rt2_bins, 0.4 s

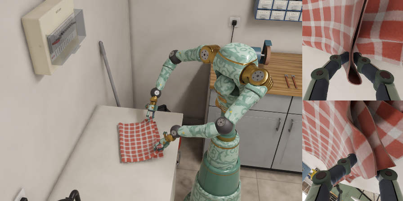R 335 -318 950, 55 36 -75, -82 7 -57, 0, tips 0 0 96, 0 9 99. L 445 -90 950, 46 -39 -80, -68 43 -59, 0, tips 0 4 99, 0 -6 99. Camera 1179 923 2169, -46 -67 -58, -82 57 -1

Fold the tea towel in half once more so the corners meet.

0 127 129 127 128 128 128 255 128 128 128 128 128 128 127 129 127 128 128 128 255 128 128 128 128 128 128
